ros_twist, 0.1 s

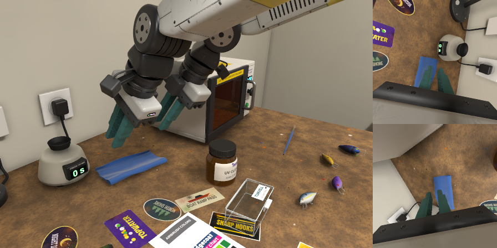R 827 27 118, 52 10 -85, -85 17 -50, 16. L 850 155 116, 51 2 -86, 85 -17 50, 16. Camera 418 501 379, 53 -75 -39, -81 -58 2

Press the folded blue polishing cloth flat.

right_twist: {linear: {x: 0.000, y: 0.000, z: 0.000}, angular: {x: 0.00, y: 0.00, z: 0.00}}
right_gripper: {position: 0.016}
left_twist: {linear: {x: 0.000, y: 0.000, z: 0.000}, angular: {x: 0.00, y: 0.00, z: 0.00}}
left_gripper: {position: 0.016}
